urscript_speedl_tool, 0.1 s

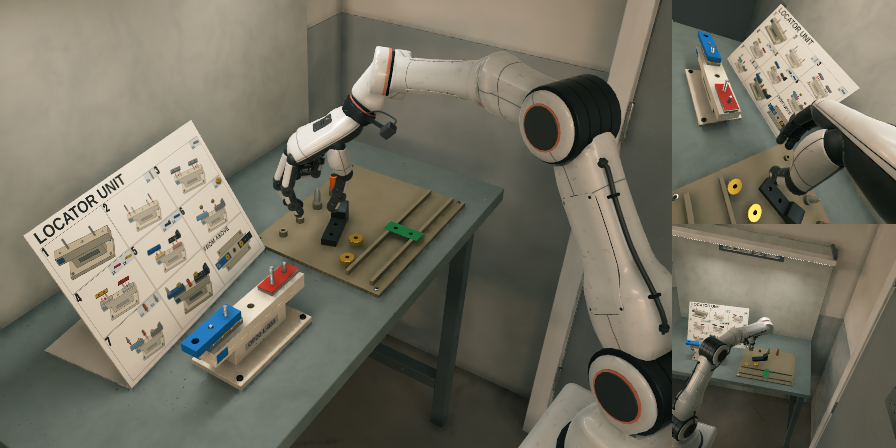R -38 760 1127, -1 100 -1, -100 -1 -7, 44, tips 21 34 176, 33 99 178, 9 100 178, -14 57 94, -31 56 84. Camera 882, 0 58 81, 100 0 0

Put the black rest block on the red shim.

speedl(in_tool([-0.199, -0.091, 0.103, 0.04, -0.03, 0.63]), a=5)
rq_move(169)
set_thumb([0.000, 0.000, 0.000])
set_index([0.000, 0.000, 0.000])
set_middle([0.000, 0.000, 0.000])
set_ring([0.000, 0.000, 0.000])
set_little([0.000, 0.000, 0.000])
